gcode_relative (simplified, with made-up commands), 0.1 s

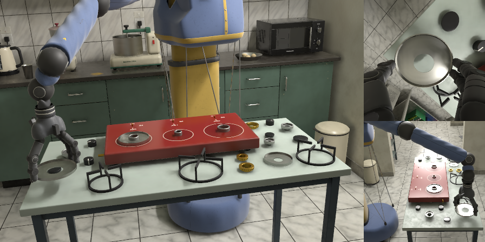R 757 -932 86, 0 0 -100, -53 85 0, 135, tips 0 -82 177, 15 76 179, -15 75 179. Base. Camera 1953 -950 632, -87 35 -34, 39 92 -5

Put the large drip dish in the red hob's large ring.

G91 G1 X-1.4 Y9.1 Z15.9 A0.0 B0.0 C0.0 S120.2
